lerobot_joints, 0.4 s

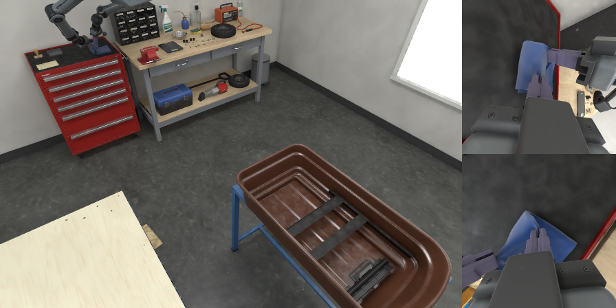R joints 44 5 -67 55 -37 -47 79, 581 18 1036, 39 11 -92, 31 -95 2, 5. L joints 55 38 -109 75 4 12 110, 530 102 1048, 37 -73 -57, -37 -68 63, 4. Torso joints 753. Base. Camera -1779 1496 2049, 40 -62 -68, -84 -55 0
{"right_j1.pos": 44.3, "right_j2.pos": 5.1, "right_j3.pos": -67.1, "right_j4.pos": 55.3, "right_j5.pos": -36.6, "right_j6.pos": -46.7, "right_j7.pos": 79.1, "right_grip.pos": 5, "left_j1.pos": 55.1, "left_j2.pos": 38.1, "left_j3.pos": -108.8, "left_j4.pos": 74.9, "left_j5.pos": 4.0, "left_j6.pos": 12.2, "left_j7.pos": 110.4, "left_grip.pos": 5, "t1.pos": 752.8, "forward.pos": 0.0, "left.pos": 0.0, "turn_left.pos": 0.0}

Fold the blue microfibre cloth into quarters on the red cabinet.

{"right_j1.pos": 43.6, "right_j2.pos": 8.3, "right_j3.pos": -67.0, "right_j4.pos": 59.0, "right_j5.pos": -37.6, "right_j6.pos": -45.6, "right_j7.pos": 78.8, "right_grip.pos": 3, "left_j1.pos": 55.7, "left_j2.pos": 36.8, "left_j3.pos": -110.3, "left_j4.pos": 76.7, "left_j5.pos": 4.8, "left_j6.pos": 8.7, "left_j7.pos": 110.7, "left_grip.pos": 0, "t1.pos": 752.2, "forward.pos": 0.0, "left.pos": 0.0, "turn_left.pos": 0.0}
